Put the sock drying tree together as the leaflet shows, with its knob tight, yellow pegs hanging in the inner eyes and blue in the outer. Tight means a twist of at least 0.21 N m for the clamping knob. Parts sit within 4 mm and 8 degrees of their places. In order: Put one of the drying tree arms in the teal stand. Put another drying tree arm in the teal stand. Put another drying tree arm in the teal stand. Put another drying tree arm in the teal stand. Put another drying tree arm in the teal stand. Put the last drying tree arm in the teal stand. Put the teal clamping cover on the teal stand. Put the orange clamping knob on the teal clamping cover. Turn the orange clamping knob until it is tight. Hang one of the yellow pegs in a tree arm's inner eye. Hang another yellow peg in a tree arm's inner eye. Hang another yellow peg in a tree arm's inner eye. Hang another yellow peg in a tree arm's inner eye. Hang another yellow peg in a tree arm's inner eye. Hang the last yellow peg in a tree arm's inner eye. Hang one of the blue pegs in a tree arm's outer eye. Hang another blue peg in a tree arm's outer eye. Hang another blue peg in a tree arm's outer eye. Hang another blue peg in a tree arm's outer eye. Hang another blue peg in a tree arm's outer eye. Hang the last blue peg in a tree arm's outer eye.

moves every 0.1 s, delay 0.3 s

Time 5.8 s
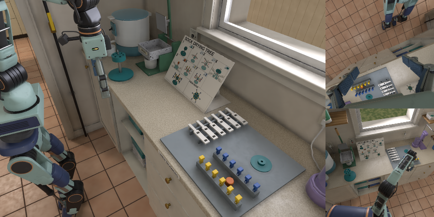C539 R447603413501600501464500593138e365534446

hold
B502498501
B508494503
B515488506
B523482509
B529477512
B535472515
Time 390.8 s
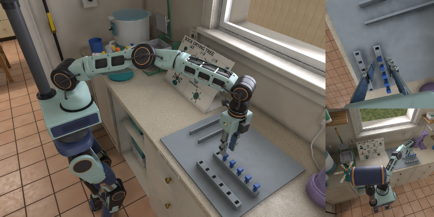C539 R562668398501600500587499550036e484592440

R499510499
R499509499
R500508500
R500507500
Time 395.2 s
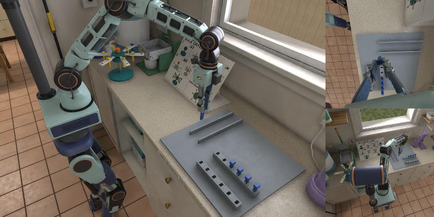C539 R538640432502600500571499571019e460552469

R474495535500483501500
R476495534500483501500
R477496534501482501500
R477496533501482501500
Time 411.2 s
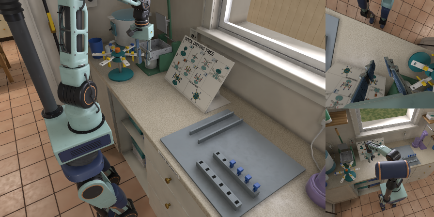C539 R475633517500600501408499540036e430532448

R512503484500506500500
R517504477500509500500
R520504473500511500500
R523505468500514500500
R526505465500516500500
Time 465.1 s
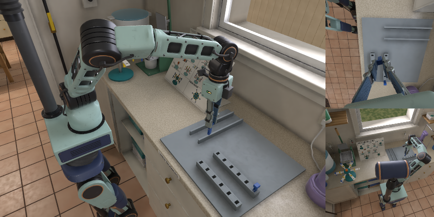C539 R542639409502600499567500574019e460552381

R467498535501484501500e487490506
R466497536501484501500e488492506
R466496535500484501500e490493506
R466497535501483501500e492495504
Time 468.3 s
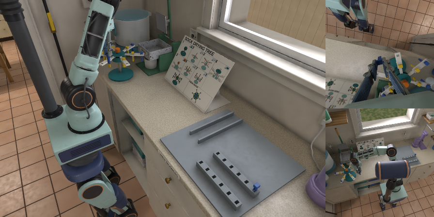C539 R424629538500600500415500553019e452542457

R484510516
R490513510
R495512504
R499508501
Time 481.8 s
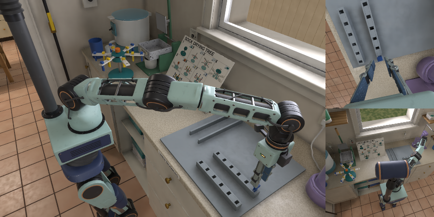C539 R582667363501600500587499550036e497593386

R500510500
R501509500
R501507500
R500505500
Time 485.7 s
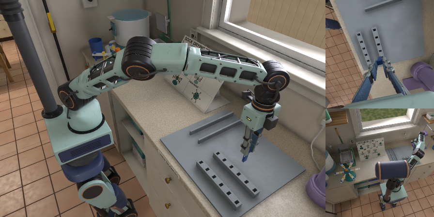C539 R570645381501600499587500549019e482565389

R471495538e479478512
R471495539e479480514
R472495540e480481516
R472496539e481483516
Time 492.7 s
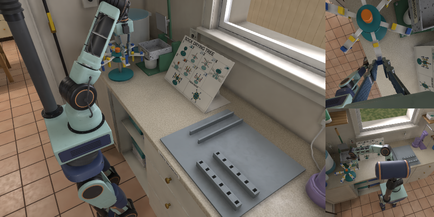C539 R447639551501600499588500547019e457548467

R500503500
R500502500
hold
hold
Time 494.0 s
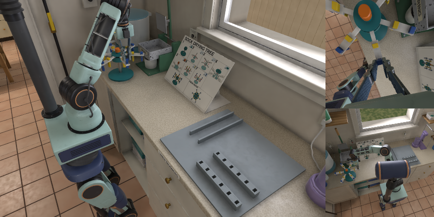C539 R447646551501600499588500547019e457550469

R500505500
hold
R500501500
hold
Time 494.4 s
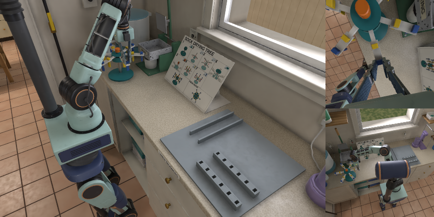C539 R447649551501600499588500547019e458551470

hold
R500500500500500500517
hold
hold
hold
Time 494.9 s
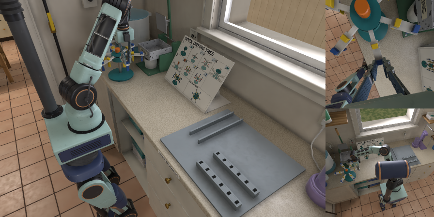C539 R447650551501600499588500547019e458551470

hold
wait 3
R500494500500500500540
R500486500500500500540e500498496
R500479500500500500540e499497494
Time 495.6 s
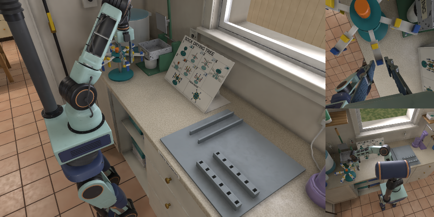C539 R447650551501600499588500547036e458551470

R500474499500500500540e497494493
R501468498500500500540
R504465494
R509465486
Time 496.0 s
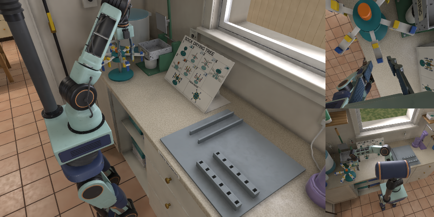C539 R447645551501600500588499548060e458550468

R515468478499498500500
R520477471499496500500
R523486466500496500500e497486467
R524491464500496501500
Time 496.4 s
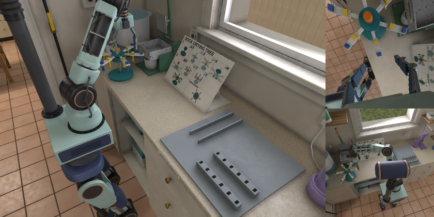C539 R449630548501600500588499547100e455545462

R525493464499496500500
R523494466499496500500
R520495469499496500500
R519496472499497500500
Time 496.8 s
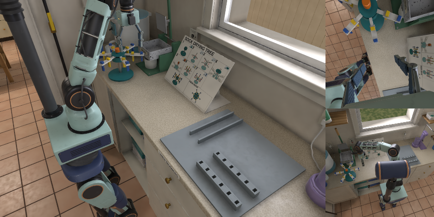C539 R459622534501600500585499553100e452538447

R516497477499498500500
R512497484
R508498489
R505499493
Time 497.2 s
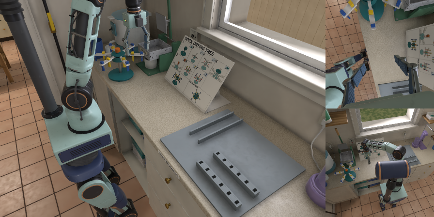C539 R468620520501600500582499558100e444533437

R503499496499499500500
hold
R500500500500500500500
hold
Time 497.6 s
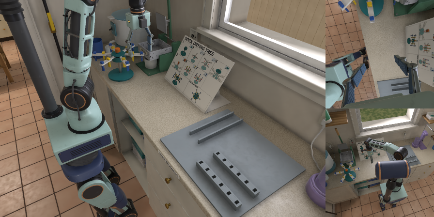C539 R472619514501600500581500558100e440532434

hold
hold
hold
hold
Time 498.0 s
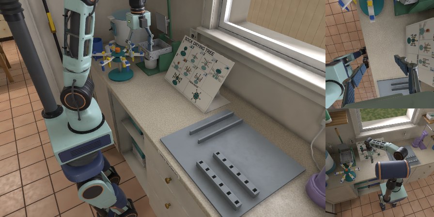C539 R472619514501600500581500559100e440532434

hold
hold
hold
hold
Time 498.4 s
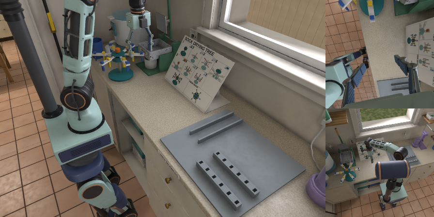C539 R472619514501600500581500559100e440532434

hold
hold
hold
hold
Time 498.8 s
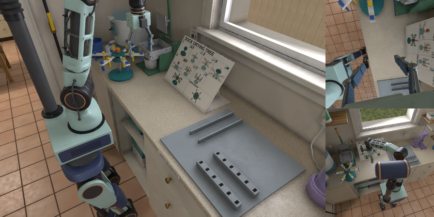C539 R472619514501600500581500559100e440532434

done
